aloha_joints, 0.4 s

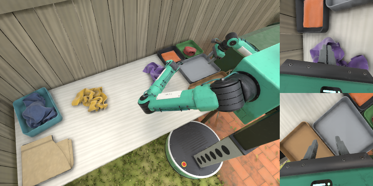R joints 21 36 -32 128 51 -98 -7, 458 -161 232, 17 30 -94, 87 -50 0, 50. L joints 39 35 -68 101 24 -51 -36, 612 92 109, 57 -32 -75, -76 14 -63, 2. Torso joints 806. Base. Camera -49 704 1067, 47 -25 -85, -44 -90 2
[0.674, 0.618, -1.195, 1.758, 0.419, -0.896, -0.635, 0.02, 0.368, 0.629, -0.555, 2.230, 0.888, -1.714, -0.120, 0.46, 0.806, 0.000, 0.000, 0.000]

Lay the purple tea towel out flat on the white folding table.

[0.676, 0.622, -1.193, 1.764, 0.426, -0.900, -0.635, 0.00, 0.368, 0.629, -0.555, 2.230, 0.888, -1.714, -0.120, 0.46, 0.806, 0.000, 0.000, 0.000]
